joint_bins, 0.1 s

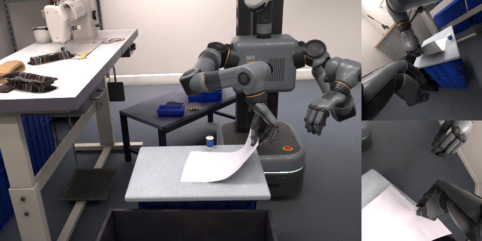R joints 71 38 -45 79 75 -89 -43, 675 -112 548, 20 -38 -90, 9 92 -37, 0, tips 15 38 124, 24 50 125, 6 51 125, -13 48 121. L joints 39 21 -7 109 55 -96 -14, 596 97 560, 7 -12 -99, -54 83 -14, 24, tips 17 -26 124, 25 -66 125, 6 -67 124, -14 -67 121. Torso joints 150. Camera 1789 -286 1102, -92 -6 -39, -4 100 -5

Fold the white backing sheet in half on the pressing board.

121 134 138 133 135 133 125 1 128 128 128 128 128 128 128 128 128 128 128 128 128 128 128 128 128 128 128 42 128 127 128 128 129 128 128 129 128 128 129 128 128
